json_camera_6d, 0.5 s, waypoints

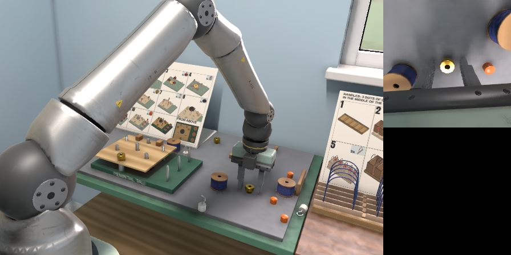R 164 167 962, -4 93 38, 89 21 -40, 43. Base. Camera 539, 5 -93 -38
{"arm": {"position": [0.164, 0.167, 0.962], "rotation": [0.448, -0.318, 0.835, 0.893, 0.206, -0.401], "gripper": 0.043}, "base": [0.000, 0.000, 0.000]}

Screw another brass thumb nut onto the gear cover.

{"arm": {"position": [0.164, 0.167, 0.962], "rotation": [0.448, -0.318, 0.835, 0.893, 0.206, -0.401], "gripper": 0.000}, "base": [0.000, 0.000, 0.000]}
